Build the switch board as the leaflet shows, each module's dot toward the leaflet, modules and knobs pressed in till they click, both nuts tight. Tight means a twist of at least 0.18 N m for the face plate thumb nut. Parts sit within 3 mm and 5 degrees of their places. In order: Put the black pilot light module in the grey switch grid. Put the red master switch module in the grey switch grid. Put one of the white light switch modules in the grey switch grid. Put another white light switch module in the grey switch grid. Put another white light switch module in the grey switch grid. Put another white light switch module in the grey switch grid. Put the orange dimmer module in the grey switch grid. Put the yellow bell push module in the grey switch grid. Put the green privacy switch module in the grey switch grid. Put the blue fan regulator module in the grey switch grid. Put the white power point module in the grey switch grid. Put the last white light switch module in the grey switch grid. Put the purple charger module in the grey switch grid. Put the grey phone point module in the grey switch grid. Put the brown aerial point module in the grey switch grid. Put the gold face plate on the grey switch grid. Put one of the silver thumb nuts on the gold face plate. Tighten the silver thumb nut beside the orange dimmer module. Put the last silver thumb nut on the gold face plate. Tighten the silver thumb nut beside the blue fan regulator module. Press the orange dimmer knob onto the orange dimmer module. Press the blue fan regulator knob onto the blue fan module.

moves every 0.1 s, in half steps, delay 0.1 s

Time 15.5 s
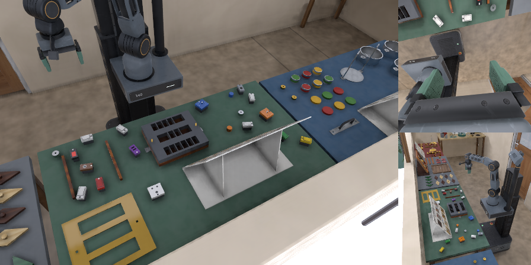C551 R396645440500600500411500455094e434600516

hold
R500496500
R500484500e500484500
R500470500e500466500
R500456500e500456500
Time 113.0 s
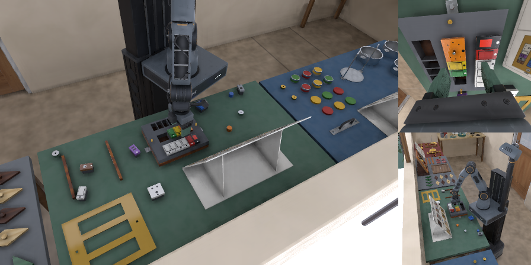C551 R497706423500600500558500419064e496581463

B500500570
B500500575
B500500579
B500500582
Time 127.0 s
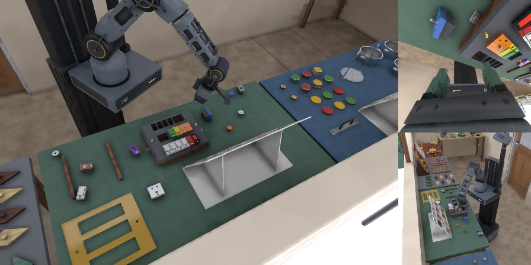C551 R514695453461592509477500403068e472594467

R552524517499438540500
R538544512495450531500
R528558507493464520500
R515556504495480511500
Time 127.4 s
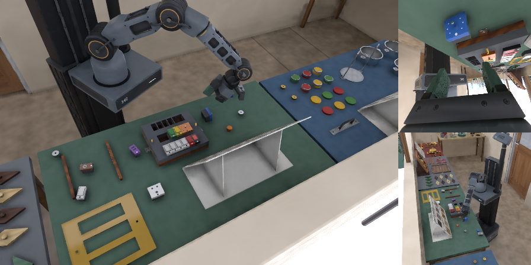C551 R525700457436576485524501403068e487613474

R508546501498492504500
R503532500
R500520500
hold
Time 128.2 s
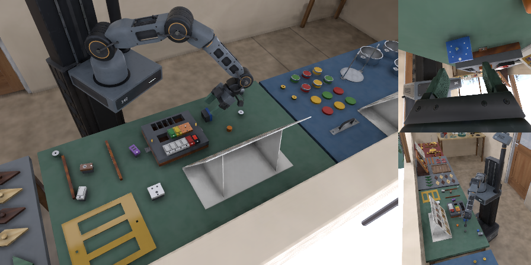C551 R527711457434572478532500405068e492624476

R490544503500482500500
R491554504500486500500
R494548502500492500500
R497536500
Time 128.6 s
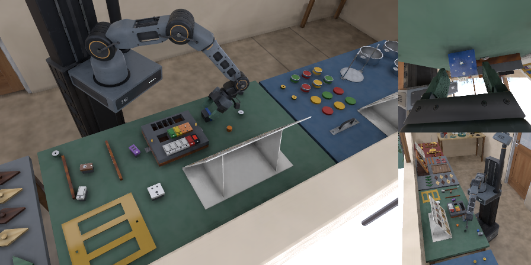C551 R525720458437572472541500409068e493627477

R500522500
hold
hold
R500500500
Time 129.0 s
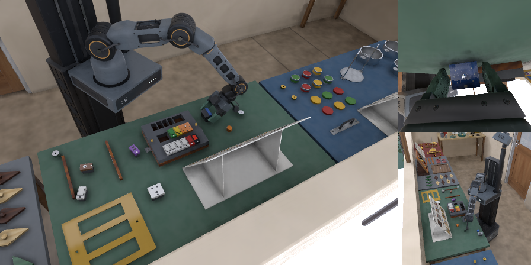C551 R525724458437572471542500409068e494630477

hold
R500500500500500500472
R500500500
hold
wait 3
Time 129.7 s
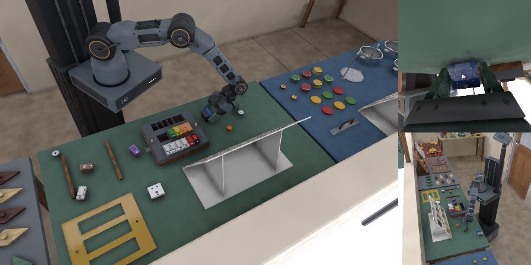C551 R525724458437572471542500409055e494630477

hold
hold
R500498500
R500488500
R503474500502500499500
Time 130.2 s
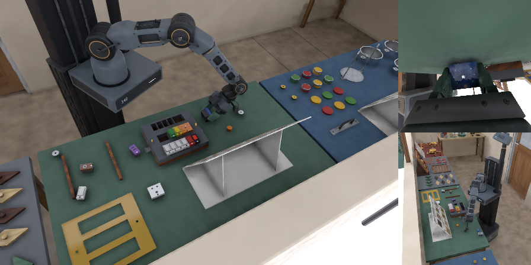C551 R525723458437572471542500409048e494630478

R505464504504500492500
R508462504507500482500
R515476507517500465500
R523494511524500448500
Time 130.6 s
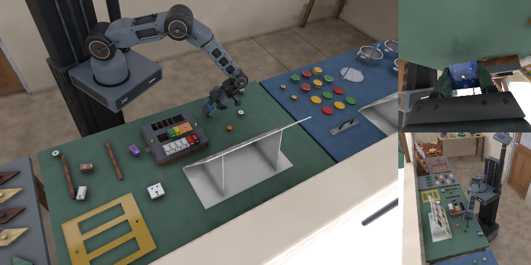C551 R527716459444579474542500409048e492623477

R531504515533500429500
R536504518537500421500
R531500515532500432500
R524498510525500450500
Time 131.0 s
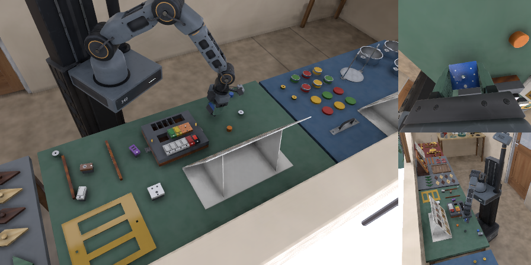C551 R533717462490599496542501409048e483606474

R521498509519500459500
R520498510518500460500
R516498508517500463500
R515498507515500469500
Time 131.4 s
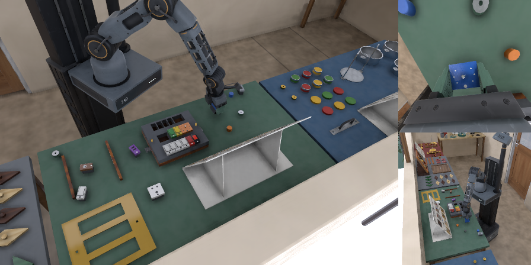C551 R537717464521597510542500409048e478600471

R514498505513500473500
R512498506513500473500
R512498506514500472500
R512504506513500471500
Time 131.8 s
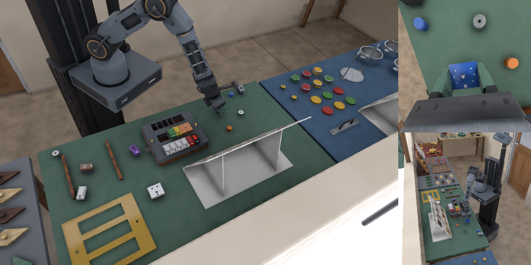C551 R540716466540589520542501409048e477600468

R513510508514500468500
R511516505510500476500
R506516498503500488500
R503512498502500496500
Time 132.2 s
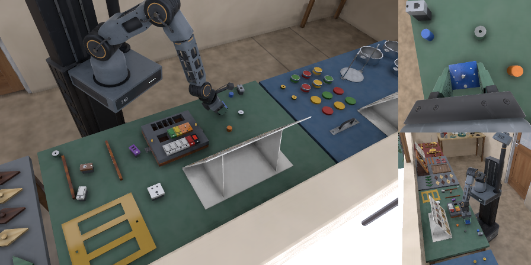C551 R542719466555580526542501409048e479603465

R504510502
hold
hold
hold
R506510501
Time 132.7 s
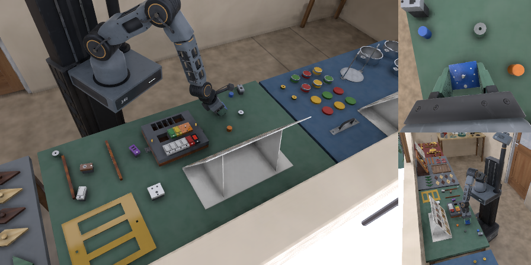C551 R542720466553581525542500409048e479604465

R506516501
R500500500500500500500
hold
hold
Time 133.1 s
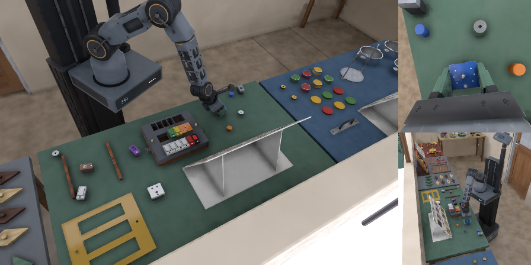C551 R542721467552582524542500409048e479604465

hold
hold
hold
R502498499502500499515
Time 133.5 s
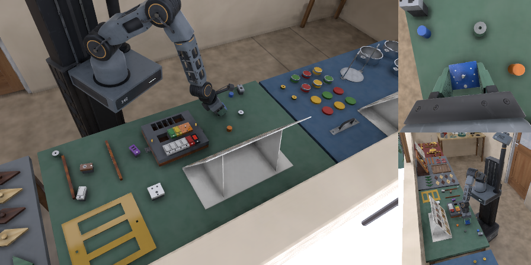C551 R541720466553581525542500409048e479604465

hold
hold
hold
hold
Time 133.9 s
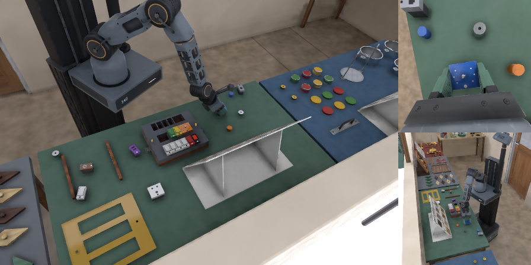C551 R542720466553581525542501409048e479604465

hold
hold
hold
hold
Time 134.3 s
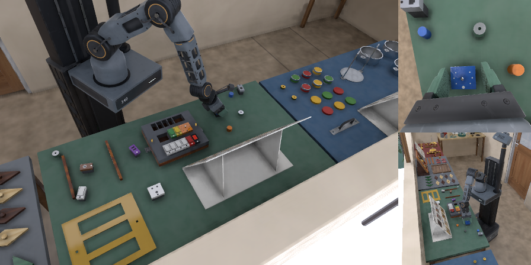C551 R542720466553581525542501409063e479604465

hold
R500498500
hold
R501494502
R501482502498502501500
R502468499497508502500
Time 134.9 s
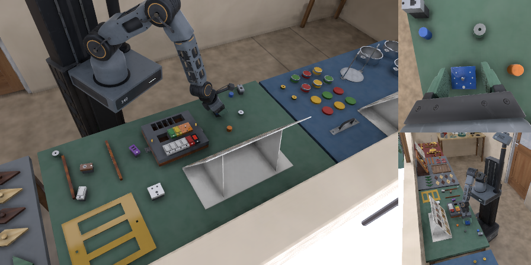C551 R542719466553581525542501409063e479603465

R502456496496522508500
R502454496497532512500
R500470497498528511500
R500488497499520508500
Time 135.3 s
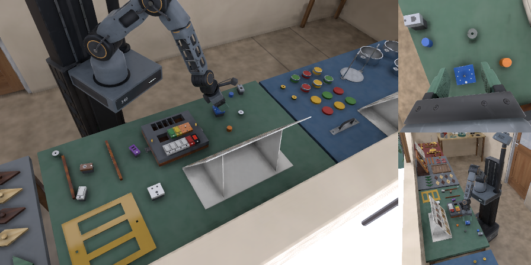C551 R542710466551585514526501403063e474596469

R499498498499516506500
R500500500499514506500
R499500498500514507500
R500500497500514507500
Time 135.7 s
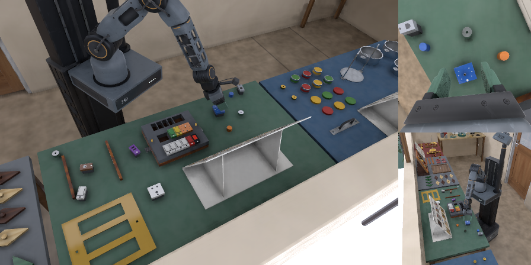C551 R542710466548587508514501401063e473595471

R499498498499514506500
R497498500499516506500
R499498498499516506500
R500498500500514507500
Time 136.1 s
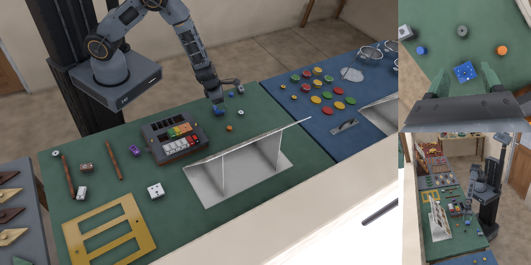C551 R542709465545589502503501400063e473594473

R500498500500514507500
R500500500500516507500
R500500500500518507500
R499500498500518507500
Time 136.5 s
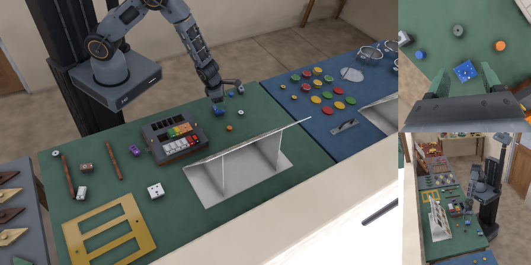C551 R542709465541591498492502400063e473594474

R499500498500518507500
R499502498500518507500
R499502498503518508500
R499500498502518506500
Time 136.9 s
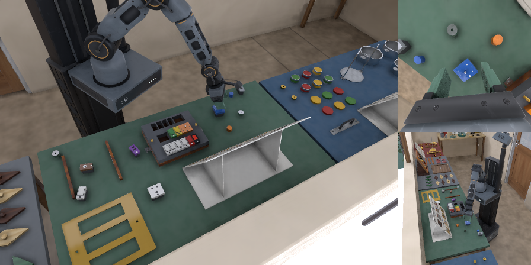C551 R542709465536593493479501402063e474595476

R499500498502518506500
R499500498500518507500
R499500498500516507500
R500500500504526509500
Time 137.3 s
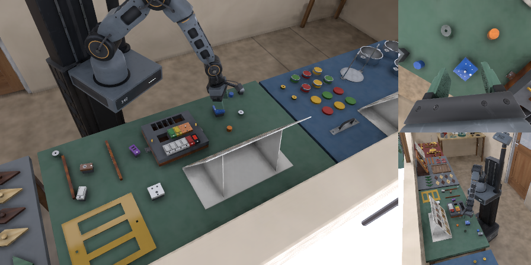C551 R541709465530595490467501406063e474595476

R498502501511554519500
R497502502519576526500
R496502505520578525500
R496504505520568520500
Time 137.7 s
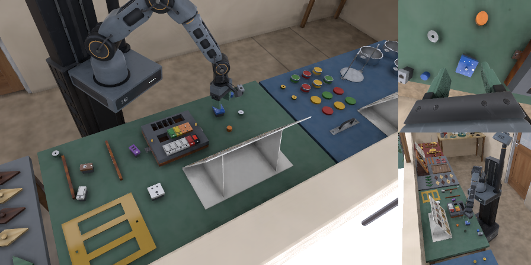C551 R541709465512599491431502428063e477598477

R498510504517552513500
R500516503513536508500
R501516502508520504500
R502514499
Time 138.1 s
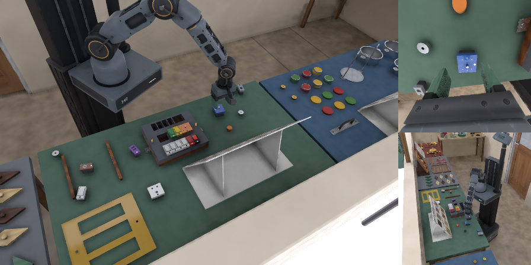C551 R541712466501600500410501456063e480602475

R500508500500502500500
R500504500
hold
R500502500
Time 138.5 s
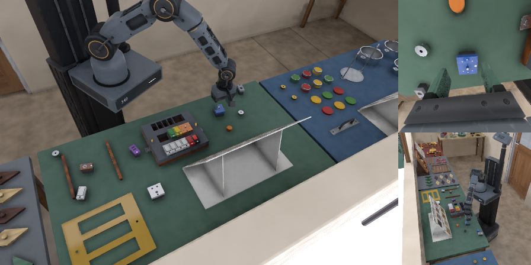C551 R541714466500600500409501458063e481604475

hold
hold
R494512502500510500500
R490524503502518499500
R491532501500516500500
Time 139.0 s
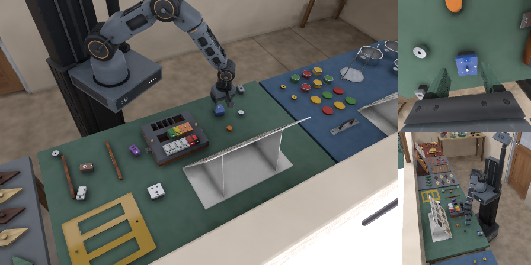C551 R540715466501600500407501463063e482604475

R494528499500510500500
R497520500
R500512500
R500506500
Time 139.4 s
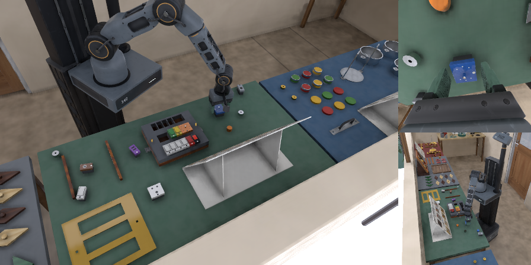C551 R539721466501600501405501468063e484607474

R500502500
R500500500
hold
R500500500500500500472
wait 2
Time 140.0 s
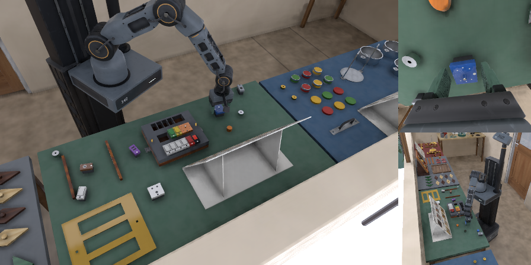C551 R539721466501600501405501468063e484607474

hold
hold
hold
hold
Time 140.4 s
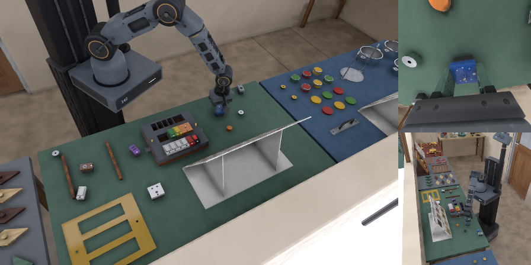C551 R539721466501600501405501468044e484607474

hold
R500498500
R498486497500498500500
R492470493500494500500
R477448482500482500500
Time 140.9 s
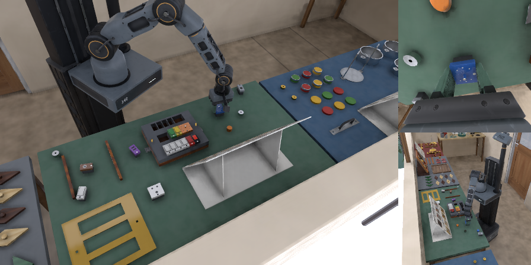C551 R539719466501600501406501467044e483607474

R459434471500466500500
R435426451500448500500
R414428436498434501500
R401446426498424501500
